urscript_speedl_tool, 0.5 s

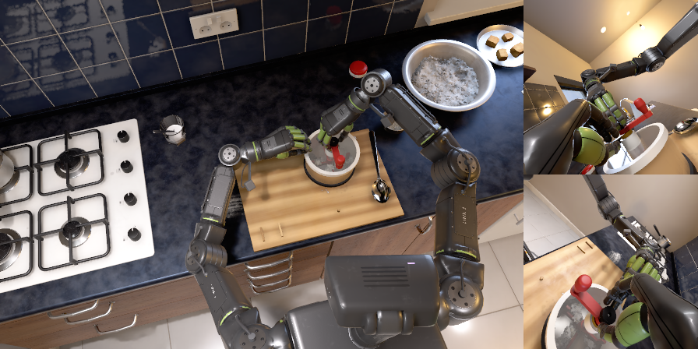R 165 1103 659, -1 100 -1, -92 -1 -39, 27, tips 15 26 125, 24 68 125, 7 67 126, -10 40 66, -22 39 60. L 81 1114 640, 79 58 19, -56 81 -14, 3, tips 15 -38 124, 21 -55 125, 4 -55 125, -12 -56 122, -28 -58 109. Base. Camera 1263, -4 89 45, 100 4 0

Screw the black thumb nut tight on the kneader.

speedl(in_tool([0.001, 0.000, 0.001, 0.00, 0.00, 1.39]), a=5) # right
rq_move(242) # right
set_thumb([0.006, 0.035, -0.015]) # right
set_index([-0.003, -0.011, -0.005]) # right
set_middle([-0.002, -0.013, -0.010]) # right
set_ring([0.000, 0.000, -0.005]) # right
set_little([0.001, 0.002, -0.003]) # right
speedl(in_tool([0.001, -0.001, 0.001, 0.00, 0.00, 0.00]), a=5) # left
rq_move(248) # left
set_thumb([0.000, 0.000, 0.000]) # left
set_index([0.000, 0.000, 0.000]) # left
set_middle([0.000, 0.000, 0.000]) # left
set_ring([0.000, 0.000, 0.000]) # left
set_little([0.000, 0.000, 0.000]) # left
set_base([0.000, 0.000, 0.000])
